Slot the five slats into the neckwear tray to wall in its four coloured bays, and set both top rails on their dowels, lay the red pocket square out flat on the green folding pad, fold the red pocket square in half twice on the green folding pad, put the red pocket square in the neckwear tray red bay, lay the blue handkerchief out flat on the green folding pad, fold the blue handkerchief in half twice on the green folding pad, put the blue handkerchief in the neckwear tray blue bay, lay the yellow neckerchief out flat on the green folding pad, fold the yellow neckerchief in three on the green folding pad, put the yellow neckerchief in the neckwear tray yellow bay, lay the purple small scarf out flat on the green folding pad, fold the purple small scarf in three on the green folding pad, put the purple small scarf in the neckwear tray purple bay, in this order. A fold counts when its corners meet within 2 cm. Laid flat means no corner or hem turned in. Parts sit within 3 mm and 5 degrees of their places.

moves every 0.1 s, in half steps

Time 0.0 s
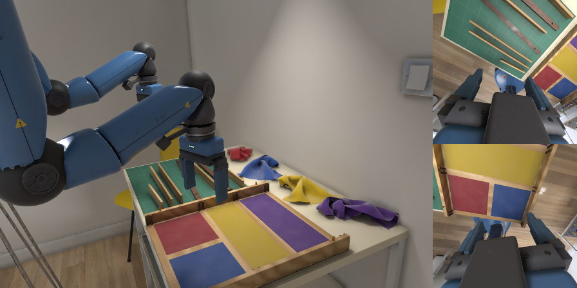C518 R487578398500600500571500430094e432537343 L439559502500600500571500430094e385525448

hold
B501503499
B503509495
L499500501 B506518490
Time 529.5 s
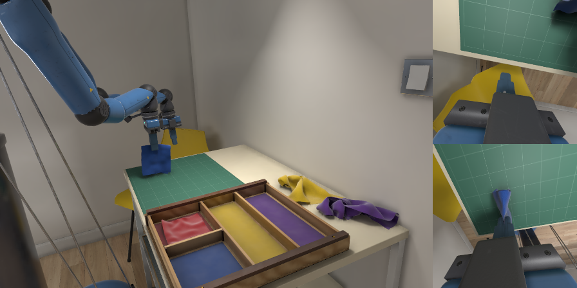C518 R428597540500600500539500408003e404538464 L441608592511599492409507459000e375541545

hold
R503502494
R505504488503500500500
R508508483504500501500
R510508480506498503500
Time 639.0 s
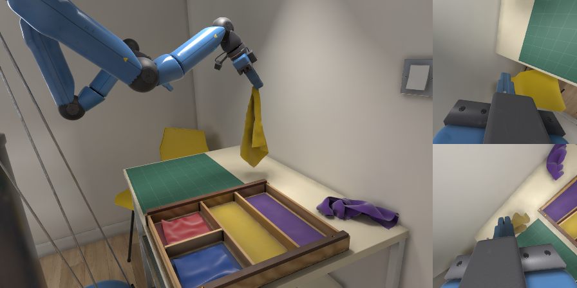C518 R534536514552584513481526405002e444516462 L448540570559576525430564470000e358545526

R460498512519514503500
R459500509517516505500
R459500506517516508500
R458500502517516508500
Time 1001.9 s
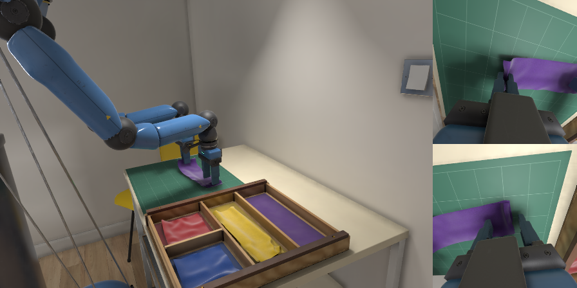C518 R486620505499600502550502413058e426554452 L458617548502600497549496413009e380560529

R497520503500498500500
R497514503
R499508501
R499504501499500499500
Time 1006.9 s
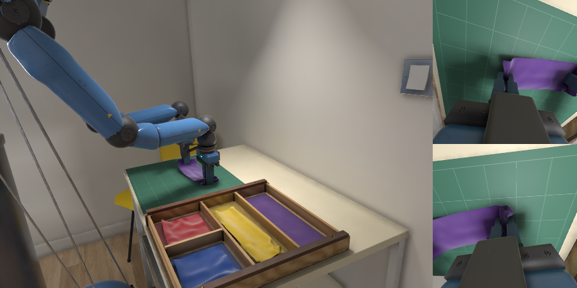C518 R483624510497600507550507414014e426553454 L458617548502600497549496413009e380560529

R493508505
R493506505500498500495
R493506505501500501495
R494508503
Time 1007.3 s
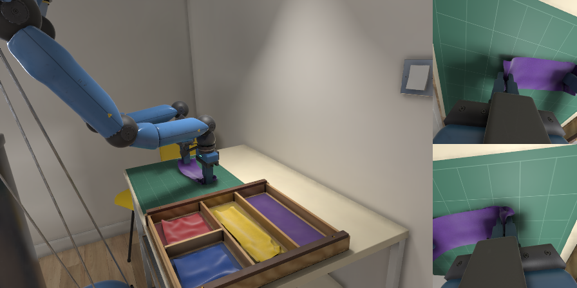C518 R482624511497600507550508414008e426553454 L458617548502600497549496413009e380560529

R496508502499500501500
hold
R497506500
hold
hold
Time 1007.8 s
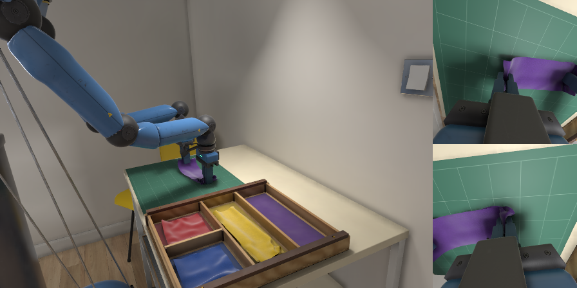C518 R482624512496600507550508414008e426553455 L458617548502600497549496413009e380560529

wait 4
R497500500
hold
R497494500
R499488499
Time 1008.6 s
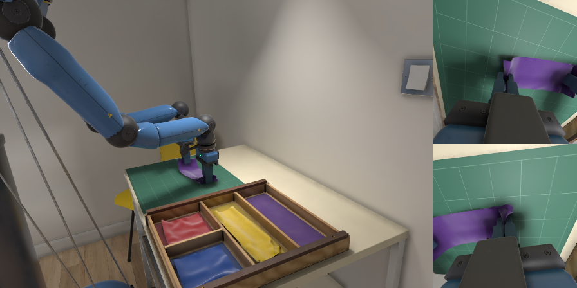C518 R482624512496600507550508414007e426553454 L458617548502600497549496413009e380560529

R500484500
R500484500
R500484500
R499484499
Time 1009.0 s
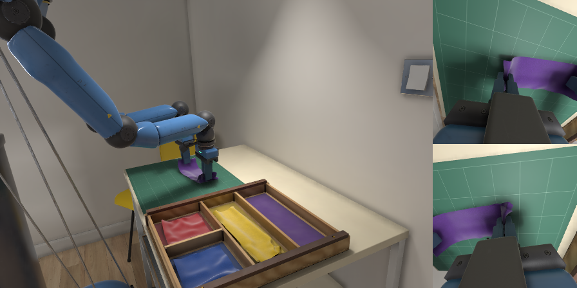C518 R482620512496600507550508414007e426553454 L458617548502600497549496413009e380560529

R499484499
R500486500
R499490501
R499492501
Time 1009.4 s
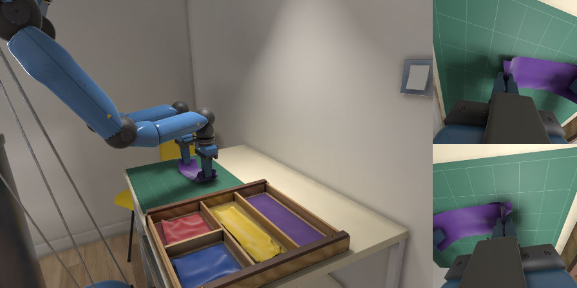C518 R482617511496600507550508414007e425553454 L458617548502600497549496413009e380560529

R500496500
hold
hold
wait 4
R500494500 L500496500
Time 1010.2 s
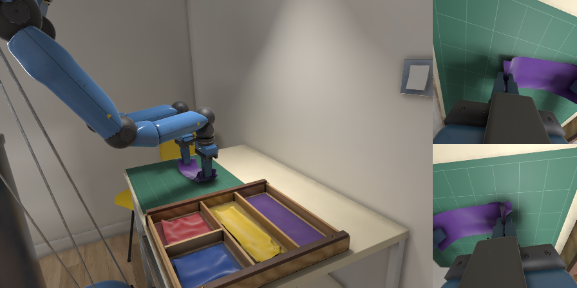C518 R482617511496600507550508414007e425553454 L458617548502600497549496413009e380560529

R500488500 L501490499
R503484500 L503484500
R503482500 L501480501
R503478500 L501478501
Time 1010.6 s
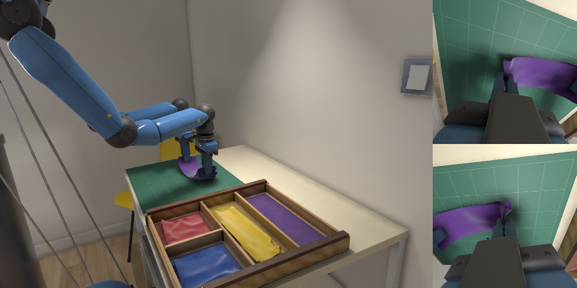C518 R483613512496600507550508414007e426553454 L459613548502600497549496413009e381560529

R503476500 L504476501
R503476500 L507476501
R506478500500502500500 L507478501500502500500
R507480498500504500500 L510478501500504500500
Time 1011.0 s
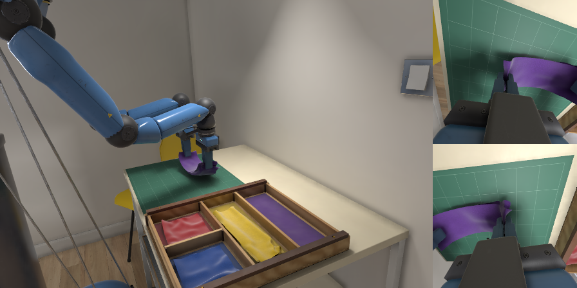C518 R484608512496600507549508413007e426553454 L460608549502600497548496412009e382559530

R507480498500504500500 L513480501500504500500
R510480498500504500500 L516482501500504500500
R513482498500504500500 L517482502500504500500
R514482497500504500500 L521482503500506500500
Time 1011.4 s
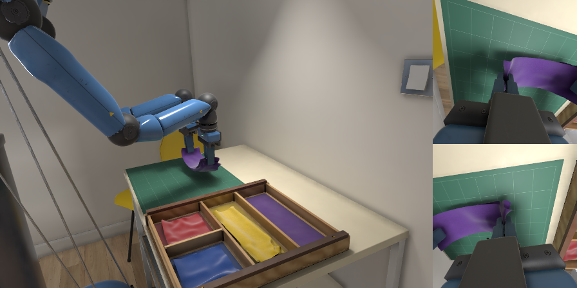C518 R486604511497600507546508412007e428552454 L464604549502600497545496411009e386557530

R515482495500506500500 L523484502500506500500
R518486495500506500500 L526486502500504500500
R520488496500504500500 L528486501500504500500
R520488496500504500500 L528486501500506500500
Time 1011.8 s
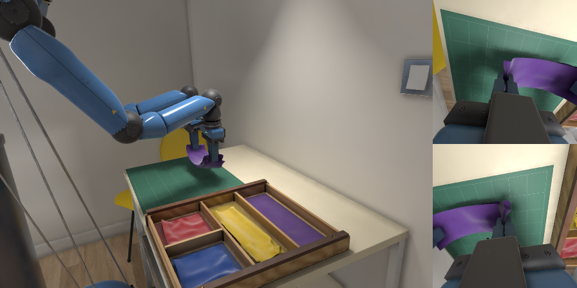C518 R490601510497600507543508410007e430550455 L470601549502600496541496409009e392554531

R522486496500506500500 L530486500500506500500
R525488496500506500500 L533488500500504500500
R525490496500504500500 L533490500500504500500
R527490497500504500500 L533490500500504500500
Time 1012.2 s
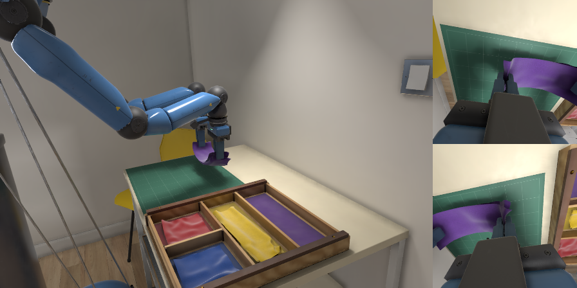C518 R496599509497600507539508408007e434548456 L477599550501600496538496408009e398549533

R525490496 L533490500
R525490496 L530490500501502499500
R522492496 L524492500
R517494499 L517494499
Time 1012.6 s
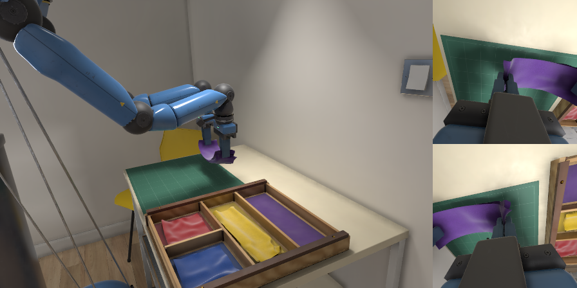C518 R501597509497600507539508408007e438544457 L483597550501600497537497407009e404544533

R511496499 L513494498
R506498500500502500500
hold
R500498500
hold
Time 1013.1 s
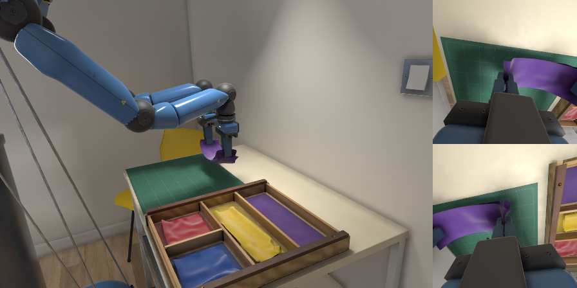C518 R502597509497600507538508408007e440543457 L484597549502600497537497407009e406543533

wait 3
R501498501 L503498503
R506496503 L507496504
R512494505 L512494505
R514492505 L514494505
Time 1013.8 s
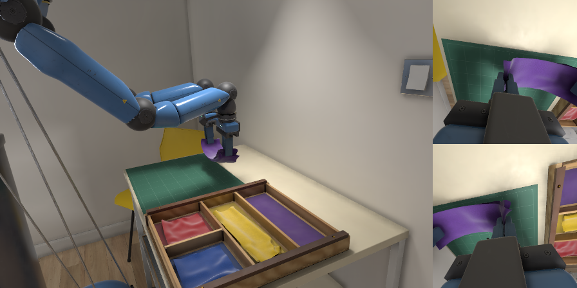C518 R504596509497600507538508408007e441542458 L486596550501600497537497407009e407541534

R514492505 L516492506
R516492506 L515490508
R513492506 L513492506
R513492506 L513492506
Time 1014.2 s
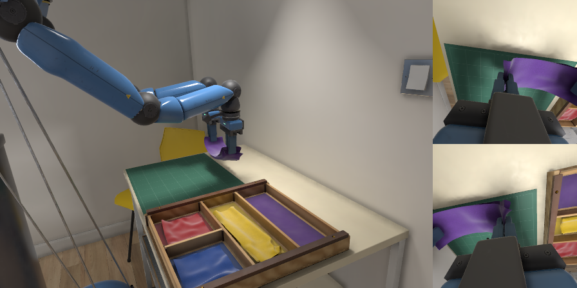C518 R507595511497600507538508408007e444538460 L489595551501600497537497407009e411538535

R510494504 L510494504
R506496503 L506496503
L503498500
R500498500
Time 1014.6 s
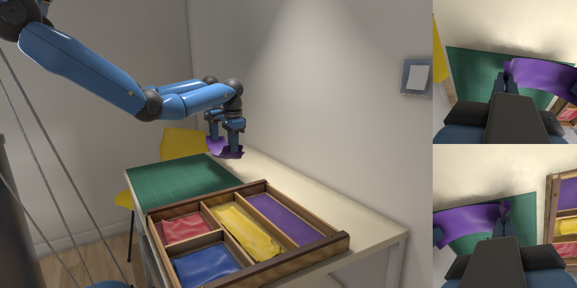C518 R509594511497600507538508408007e445536461 L491594552502600497537497407009e412536535

hold
hold
B500498500
B500492500
B500484500
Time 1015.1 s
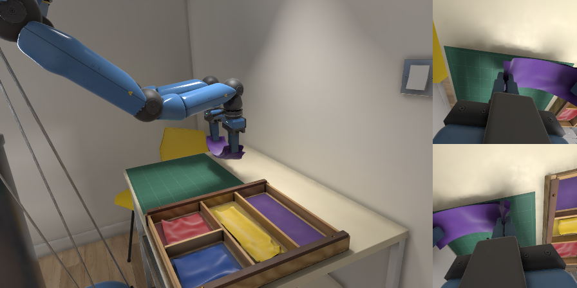C518 R509594511497600507538508408007e446536459 L491594551502600497537496407009e413536534

B499476500
L503498494 B499468500
B499460500
B499454500
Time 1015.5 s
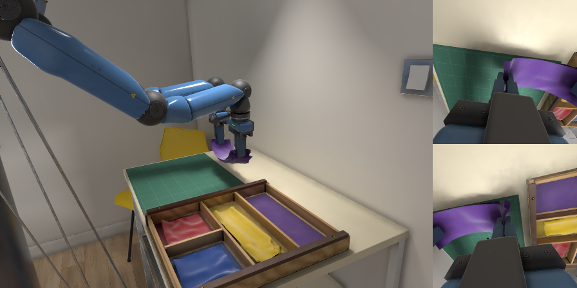C518 R515594495497600507538508408007e451536447 L498594536502600497537496407009e418536522

B498449500
B498444500
B498441500
B498439500
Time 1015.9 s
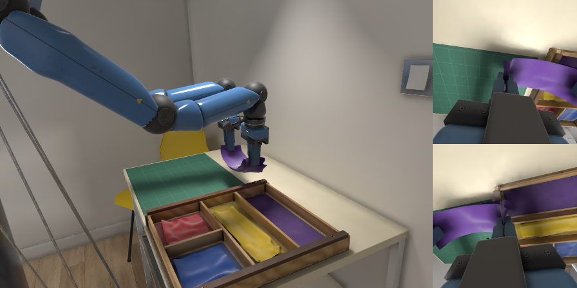C518 R525594472497600507538508408007e460536424 L507594513502600497537496407009e427536499

B498437500
B499437501
B499439500
B498441500
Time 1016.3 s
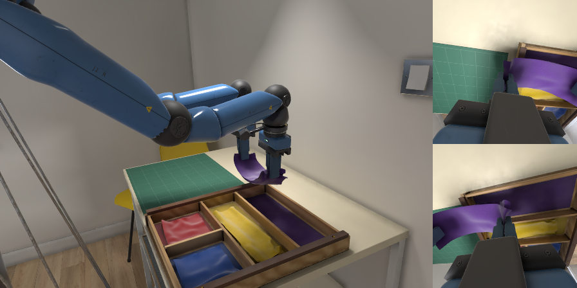C518 R536594446497600507538508408007e471536399 L518594487501600497537497407009e438536474

B498444500
B498448500
B499454500
B499460500
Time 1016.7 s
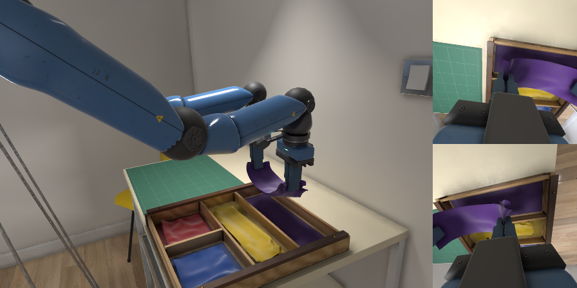C518 R544594426497600507538508408007e480537378 L527594467501600497537497407009e447536452

B499467500
R499500504 B499475500
B500484500
B500492500
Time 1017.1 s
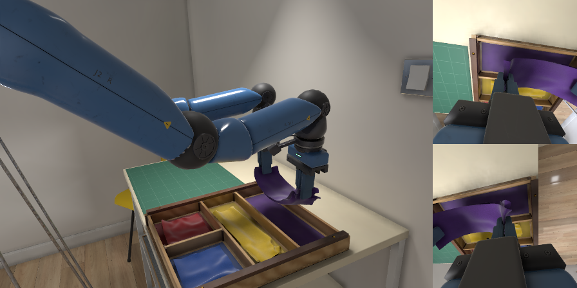C518 R548594417497600507538508408007e485536367 L531594458501600497537497407009e452536442

hold
hold
hold
hold
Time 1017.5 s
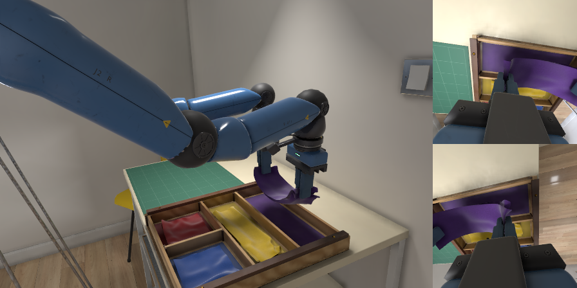C518 R548594418497600507538508408007e485536367 L530594458502600497537496407009e452536441

hold
hold
hold
hold
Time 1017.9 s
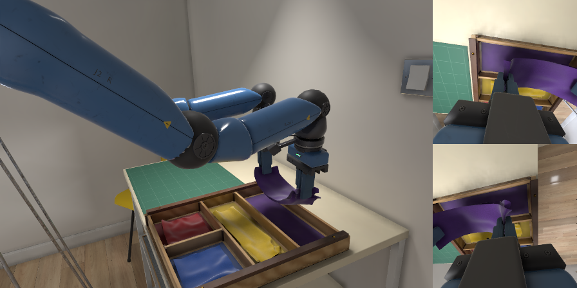C518 R548594417497600507538508408007e485536366 L530594458501600497537497407009e452536441

hold
hold
hold
L500500500
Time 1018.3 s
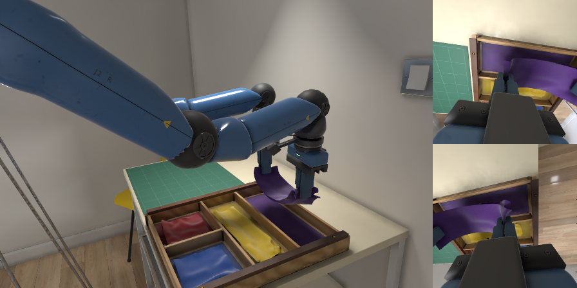C518 R548594417497600507538508408007e485536366 L530594458502600497537497407009e452536441

R500510500e500512500 L500510500e500512500
R500528500e500528500 L500528500e500528500
R500540500e500540500 L499540499e500540500
R500542500e500542500 L500542500e500542500
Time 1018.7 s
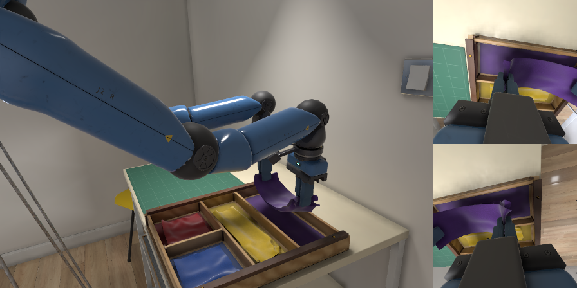C518 R548601417497600507538508408007e485542366 L530601458501600497537497407009e452541441

R500538500e500542500 L500538500e500542500
R500524500e500530500 L500524500e500530500
hold
hold
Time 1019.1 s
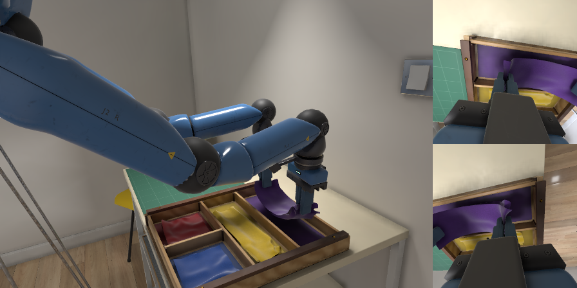C518 R548605417497600507538508408007e485548367 L530605458501600497537497407009e452547441

hold
hold
hold
R500504500 L499502501
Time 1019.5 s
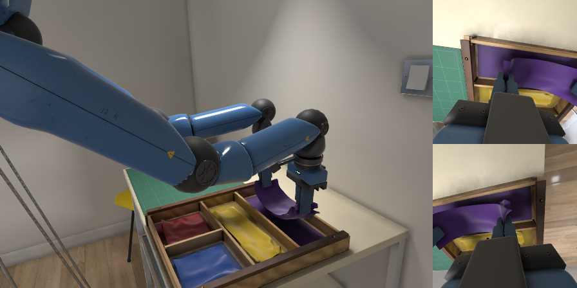C518 R548605417497600507538508408007e485548367 L530605458502600497537497407009e452547441

R500506503 L500504503
R500506506 L502508504
R500508506 L502508504
R502510504 L502510507
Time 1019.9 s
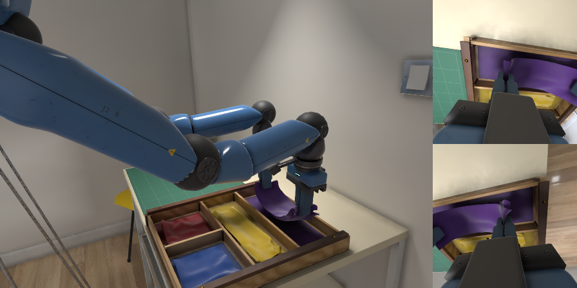C518 R548607418497600507538508408007e485547367 L531607459501600497537497407009e452547442

R503512506 L502512507
R502512507 L500512506
R500512506 L502512504
R500512503 L502512504
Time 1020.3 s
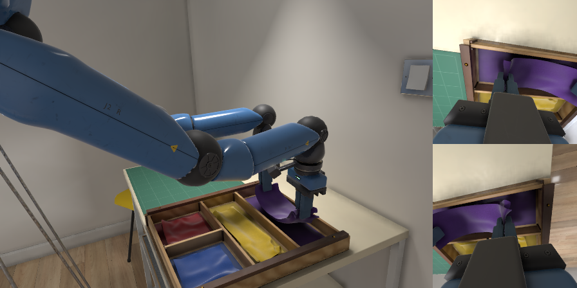C518 R549610419497600507538508408007e486545368 L531610460501600497537497407009e453546442

R500512503 L499512504
R499512501 L497512503
R496514502 L496512502
R496514502 L494514500
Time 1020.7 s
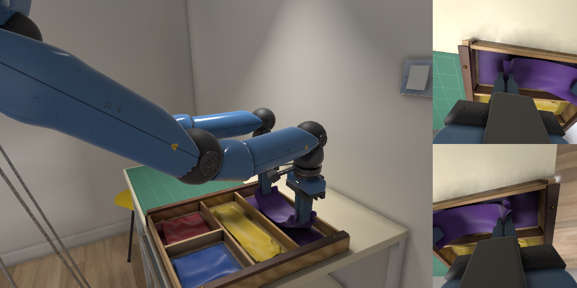C518 R548613420497600507538508408007e486545369 L531613461501600497537497407009e453545443

R496512499 L494514500
R496512499 L496512502
R496512499 L496512502
R496512499 L496512499
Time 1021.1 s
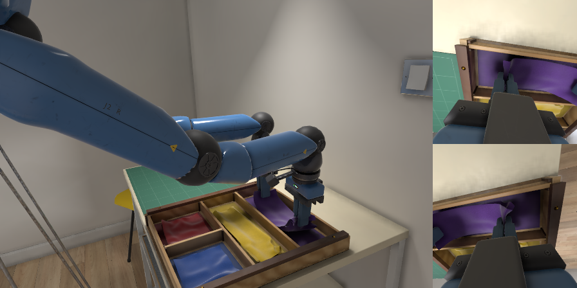C518 R548616420497600507538508408007e486545369 L530616461501600497537497407009e452546443

R496510499 L494510497
R496510499 L494510497
R496510499 L496510499
R494510497 L496510499
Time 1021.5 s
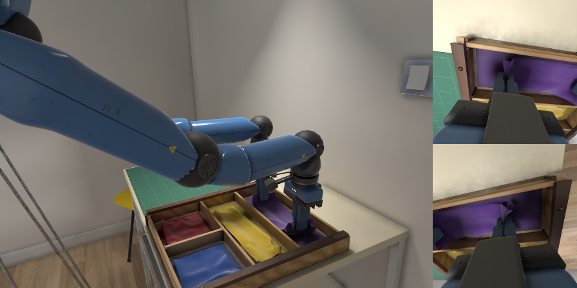C518 R547618419497600507538508408007e485546368 L529618461502600497537497407009e451547443

R496508496 L496510499
R497506497 L496508499
R499506499 L499506499
R497506500 L499504499
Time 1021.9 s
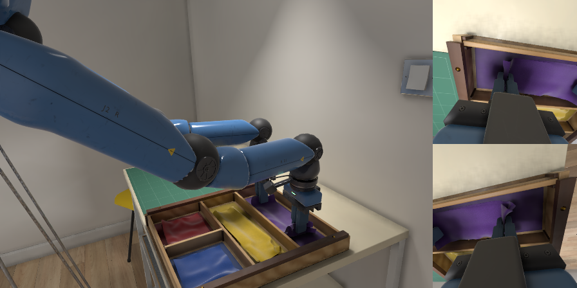C518 R546620419497600507538508408007e485547368 L528620461501600497537497407009e451548442

L499502499
R499500499
R499500499
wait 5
R500498500500500500540 L500498500500500500531
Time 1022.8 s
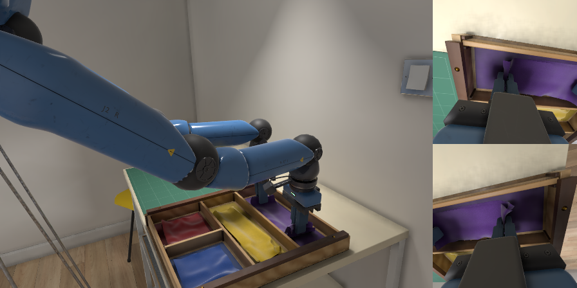C518 R546620419497600507538508408007e485547368 L528621460502600497537497407009e451548442

R501498496500500500540 L499498501
R505498488500500500540 L496498507
R508498483500500500540 L494498513
R509496478500500500540 L492496515
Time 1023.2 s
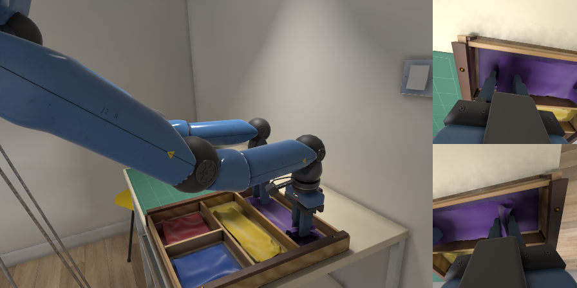C518 R547620416497600507538508408026e485548367 L527620463502600497537497407040e450548443

R509498478500500500533 L492496515
R505498488 L495498509
R501498496
R500498497 L499498501
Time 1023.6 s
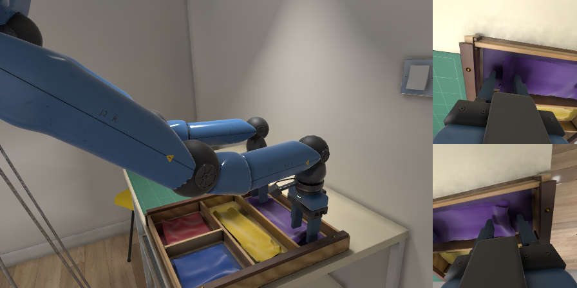C518 R548620414497600507538508408052e485549365 L526620464502600497537496407040e450549444

R503496494 L497496506
R503492494 L496492507
R501488493 L497488506
R501482496 L499482504
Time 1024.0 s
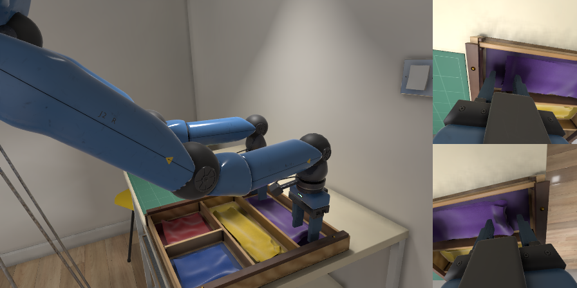C518 R549618413497600507538508408052e485550364 L526618465502600497537497407040e449549444

R500478497 L499478501
R500476500 L497476500
R500476500 L499474499
R500476500 L500476500
